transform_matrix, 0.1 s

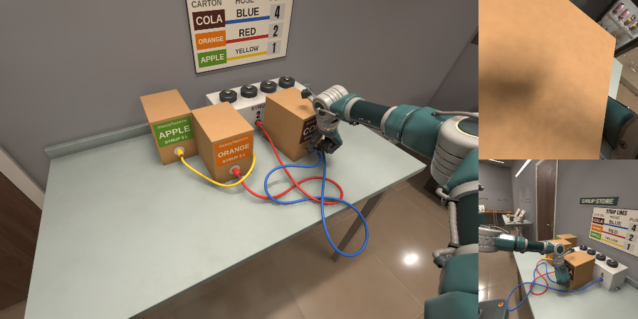R 654 -385 896, -2 35 -94, 29 -89 -34, 7, tips 18 31 108, 18 61 107, 7 45 62, -10 43 55, -22 42 51. Base. Head -11 43. Camera 137 -22 1408, 71 -14 -68, -20 -98 0
matrix: 0.958 0.285 -0.018 0.654 0.273 -0.895 0.353 -0.385 0.084 -0.344 -0.935 0.896; gripper: 0.007; thumb: 0.018 0.031 0.108; index: 0.018 0.061 0.107; middle: 0.007 0.045 0.062; ring: -0.010 0.043 0.055; little: -0.022 0.042 0.051
base: 0.000 0.000 0.000
head: -0.198 0.749

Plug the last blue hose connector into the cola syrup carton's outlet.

matrix: 0.958 0.285 -0.017 0.645 0.272 -0.895 0.353 -0.395 0.085 -0.343 -0.936 0.928; gripper: 0.012; thumb: 0.018 0.025 0.107; index: 0.018 0.065 0.106; middle: 0.007 0.045 0.064; ring: -0.010 0.042 0.056; little: -0.022 0.041 0.052
head: -0.197 0.750
